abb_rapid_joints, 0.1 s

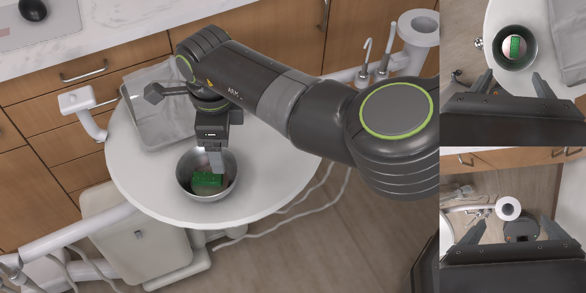R joints 60 -22 55 -5 -112 29, 594 75 234, 0 0 -100, 0 -100 0, 110. L joints -8 72 72 75 -77 46, 334 684 126, 0 1 -100, 91 -42 0, 79. Torso joints 808. Camera -106 781 746, 57 -13 -81, -34 -93 -10
T_ROB_R: MoveAbsJ [59.9,-21.8,54.9,-5.3,-112.1,28.8], vmax, fine, tool0;
T_ROB_R: g_MoveTo 110.0;
T_ROB_L: MoveAbsJ [-8.0,71.9,72.3,74.7,-77.0,46.0], vmax, fine, tool0;
T_ROB_L: g_MoveTo 79.1;
Set_torso [808.2];

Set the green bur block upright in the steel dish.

T_ROB_R: MoveAbsJ [60.1,-21.8,54.7,-5.3,-111.9,28.9], vmax, fine, tool0;
T_ROB_L: MoveAbsJ [-11.4,75.6,76.3,78.9,-75.7,48.6], vmax, fine, tool0;
T_ROB_L: g_MoveTo 106.4;
